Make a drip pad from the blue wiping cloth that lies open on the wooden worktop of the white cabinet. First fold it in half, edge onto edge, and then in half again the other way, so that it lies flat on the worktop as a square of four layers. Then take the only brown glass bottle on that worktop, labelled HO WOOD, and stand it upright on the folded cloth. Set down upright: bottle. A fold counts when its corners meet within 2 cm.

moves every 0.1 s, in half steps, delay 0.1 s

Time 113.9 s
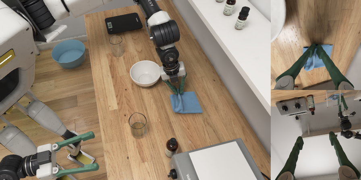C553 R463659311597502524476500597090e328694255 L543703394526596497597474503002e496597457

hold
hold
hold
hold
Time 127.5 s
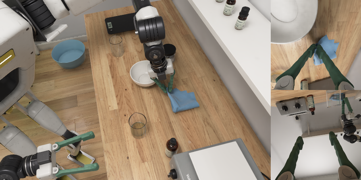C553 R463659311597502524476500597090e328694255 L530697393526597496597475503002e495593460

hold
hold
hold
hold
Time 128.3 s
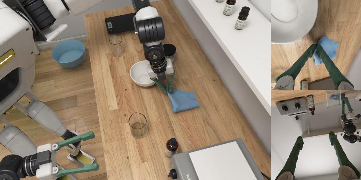C553 R463659311597502524476500597090e328694255 L529698393527596497596473504002e495594460

L485516492506494484500
L486516497505496486500
L490514497505498490500
L490512499505498492500
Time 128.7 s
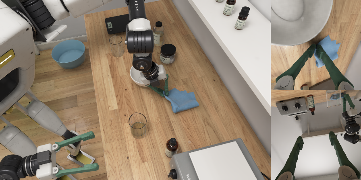C553 R463660311597502524476500597090e328694255 L526702392539592503592461506002e498595451

L492510501503496492514
L494504499503498494513
L498498500500500498524
L500496500500500500500
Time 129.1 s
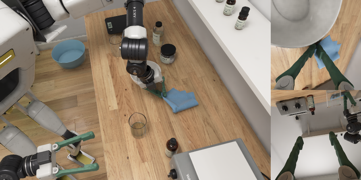C553 R463659311597502524476500597090e328694255 L524703392543590505590457506002e498596448

L500492502
L498480500
L494470499
L492466499
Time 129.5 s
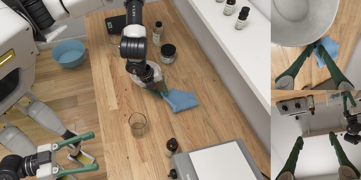C553 R463660311597502524476500597090e328694255 L524701392543590505590457506024e498594449

L496464500502500500504
L506462503504498504500e494472501
L517466508505498509500e490460499
L533478509507498511500
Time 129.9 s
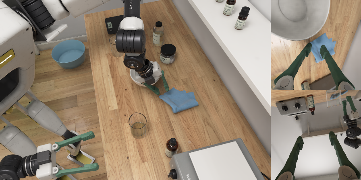C553 R463659311597502524476500597090e328694255 L524692392541591507591459506030e496587450

L545488512507498511500
L551494517505498511500
L554496521505498509500
L552504521504500504500
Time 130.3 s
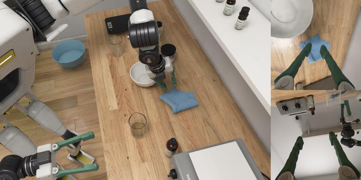C553 R463660311597502524476500597090e328694255 L533689395534593511594465506030e496586450

L546510519
L539514516
L531516513
L517510508
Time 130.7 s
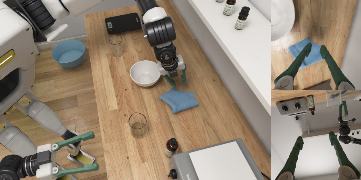C553 R463659311597502524476500597090e328694255 L544692399532594513594468506030e497589450

hold
hold
L500500500
L504502500502500500500
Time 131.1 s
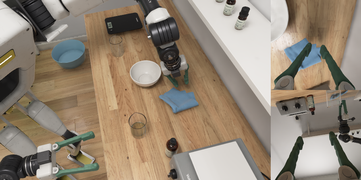C553 R463659311597502524476500597090e328694255 L545692400532594512594467505030e497590451

L516504502504498502500e504496480
L530508503508498503500e507498465
L540518506514498503500e511506447
L541530508518498504500e512514435
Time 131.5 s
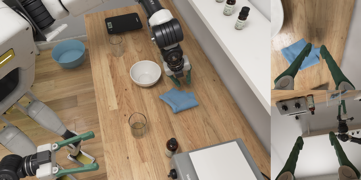C553 R463659311597502524476500597090e328694255 L550694401530594517595469505030e498590443

L530532505512498501500
L514532501506498499500
L506524501
L498522500502500500500
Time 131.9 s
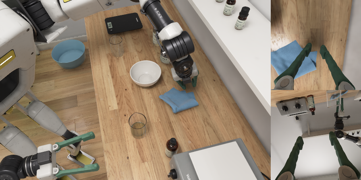C553 R463660311597502524476500597090e329695255 L555701401529593525595469504030e500594435

L500512498
hold
hold
hold
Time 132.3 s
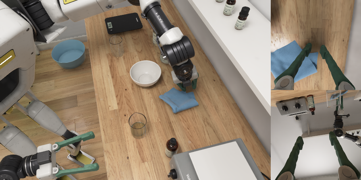C553 R463660311597502524476500597090e328695255 L555703401528592525595470504030e500595434

hold
L500502500
hold
L500504500
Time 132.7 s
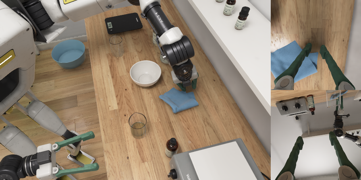C553 R463660311597502524476500597090e328695255 L555703401528592525595470504030e500595434

hold
L502502500
L506502499
L510504499
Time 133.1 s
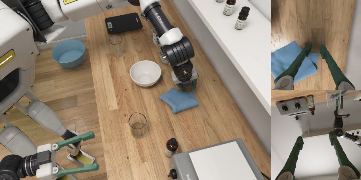C553 R463659311597502524476500597090e328695255 L556704401528592525595470504030e501596433

L512504497
L514504497
L516502498
L516502500
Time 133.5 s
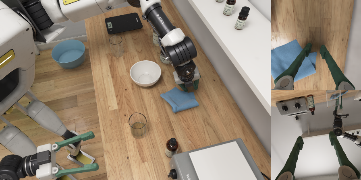C553 R463659311597502524476500597090e328695255 L558704401528593525595470504030e501596432

L514504499
L512502499
L510502501
hold
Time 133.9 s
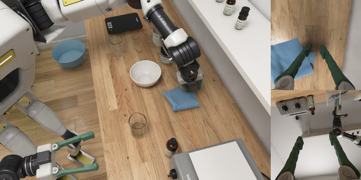C553 R463659311597502524476500597090e328695255 L561704400528593525595470504030e501597430

hold
hold
L500486500498500498500
L496472502
